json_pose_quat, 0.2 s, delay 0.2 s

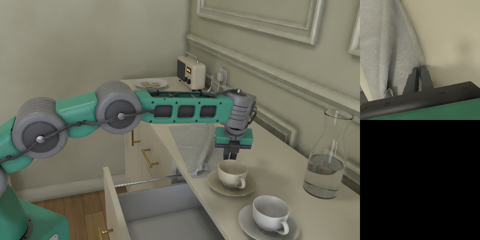R 633 -383 877, 35 14 -93, 38 -92 1, 9. Camera -287 -602 1418, 84 37 -39, 42 -91 4
{"arm": {"position": [0.633, -0.383, 0.877], "rotation": [0.034, -0.963, -0.191, -0.189], "gripper": 0.009}}

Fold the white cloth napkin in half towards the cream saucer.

{"arm": {"position": [0.635, -0.384, 0.879], "rotation": [0.027, -0.962, -0.191, -0.192], "gripper": 0.006}}
